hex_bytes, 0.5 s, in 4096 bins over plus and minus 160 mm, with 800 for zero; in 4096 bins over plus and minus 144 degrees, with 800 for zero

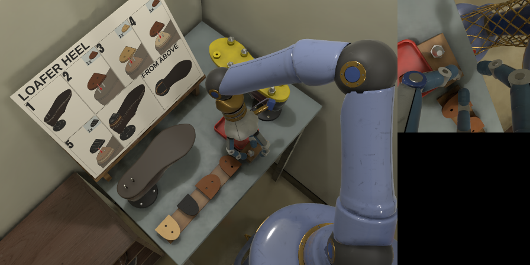R 98 947 356, 34 89 -30, -14 -27 -95, 35, tips 0 -17 146, 25 14 147, -26 15 147. Base. Camera 1008, -5 92 40, 100 5 0

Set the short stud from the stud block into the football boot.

7C67EC7FE7B587884AC10800800800800800800800800800800800800
